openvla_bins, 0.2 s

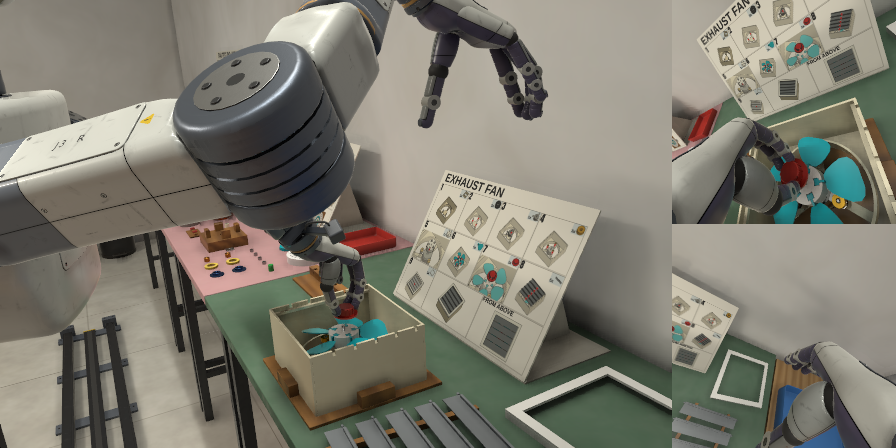R 161 -128 668, 8 95 29, 98 -13 14, 96, tips 15 -12 123, 21 106 124, 4 106 125, -13 107 122, -28 104 102. L 14 136 985, 10 95 29, -70 27 -66, 20, tips 15 -28 124, 24 -64 126, 6 -62 125, -10 -43 56, -22 -42 51. Base. Camera 1346, -8 -95 -29

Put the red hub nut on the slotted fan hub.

128 128 128 128 128 128 255 128 128 128 128 128 128 128 128 128 128 128 128 128 128 128 126 133 127 127 121 126 14 128 128 128 128 128 128 128 128 128 128 128 128 128 128 128 128 128 128
